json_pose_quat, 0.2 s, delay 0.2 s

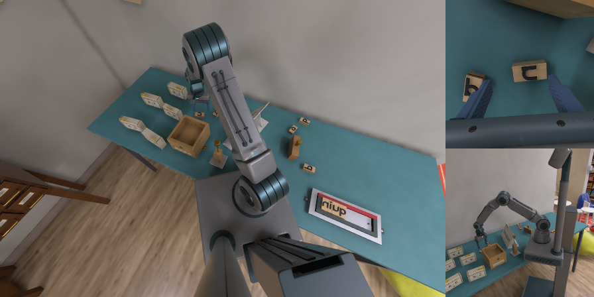R 604 136 69, -1 -1 -100, 29 96 -1, 76. Base. Head -12 63. Camera -15 138 746, 44 -10 -89, -21 -98 0
{"arm": {"position": [0.604, 0.136, 0.069], "rotation": [0.003, -0.145, -0.989, 0.003], "gripper": 0.076}, "base": [0.000, 0.000, 0.000], "head": [-0.211, 1.101]}

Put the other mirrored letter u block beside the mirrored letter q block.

{"arm": {"position": [0.611, 0.150, 0.058], "rotation": [0.002, -0.129, -0.992, 0.002]}, "head": [-0.209, 1.098]}
